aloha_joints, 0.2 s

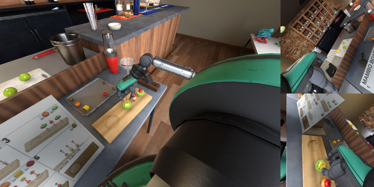R joints -1 65 -1 124 86 -70 -28, 364 -238 100, -7 2 -100, 51 86 -2, 16, tips 15 25 124, 15 69 126, 6 43 73, -10 41 65, -22 40 57. L joints 84 121 -39 123 115 -67 -7, 320 422 454, 35 10 -93, -91 28 -31, 96, tips 15 12 123, 21 -106 124, 4 -106 125, -13 -107 122, -28 -104 102. Torso joints 332. Base. Head -43 46. Camera 79 -55 508, 48 -47 -74, -68 -73 3
[1.460, 2.117, -0.680, 2.141, 2.006, -1.161, -0.121, 1.00, 0.015, 0.012, 0.123, 0.021, -0.106, 0.124, 0.004, -0.106, 0.125, -0.013, -0.107, 0.122, -0.028, -0.104, 0.102, -0.012, 1.128, -0.014, 2.165, 1.508, -1.227, -0.489, 0.17, 0.015, 0.025, 0.124, 0.015, 0.069, 0.126, 0.006, 0.043, 0.073, -0.010, 0.041, 0.065, -0.022, 0.040, 0.057, 0.332, 0.000, 0.000, 0.000, -0.746, 0.798]

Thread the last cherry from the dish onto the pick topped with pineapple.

[1.459, 2.116, -0.680, 2.141, 2.006, -1.161, -0.121, 1.00, 0.015, 0.012, 0.123, 0.021, -0.106, 0.124, 0.004, -0.106, 0.125, -0.013, -0.107, 0.122, -0.028, -0.104, 0.102, 0.086, 1.166, 0.016, 2.188, 1.589, -1.306, -0.425, 0.15, 0.015, 0.026, 0.124, 0.015, 0.069, 0.126, 0.006, 0.043, 0.075, -0.010, 0.040, 0.066, -0.021, 0.040, 0.059, 0.332, 0.000, 0.000, 0.000, -0.746, 0.798]
